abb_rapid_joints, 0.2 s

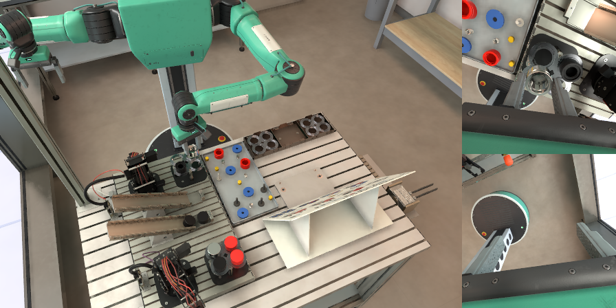R joints 110 98 -76 135 -67 116 -139, 295 -449 1169, -1 -1 -100, 0 -100 1, 110. L joints 80 19 -84 101 -99 95 -77, 532 4 971, 0 1 -100, 38 -93 -1, 39. Torso joints 661. Base. Camera 1331 -14 1926, -61 12 -78, 21 98 -1
T_ROB_R: MoveAbsJ [109.6,98.5,-75.7,134.5,-67.1,116.1,-139.1], vmax, fine, tool0;
T_ROB_R: g_MoveTo 110.0;
T_ROB_L: MoveAbsJ [80.0,19.4,-84.1,100.6,-98.8,94.7,-77.3], vmax, fine, tool0;
T_ROB_L: g_MoveTo 38.6;
Set_torso [661.2];
Set_base [0.0,0.0,0.0];

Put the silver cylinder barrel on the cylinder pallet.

T_ROB_R: MoveAbsJ [109.6,98.4,-75.7,134.5,-67.0,116.1,-139.0], vmax, fine, tool0;
T_ROB_L: MoveAbsJ [79.8,13.6,-84.7,98.4,-99.4,94.5,-73.7], vmax, fine, tool0;
T_ROB_L: g_MoveTo 28.0;
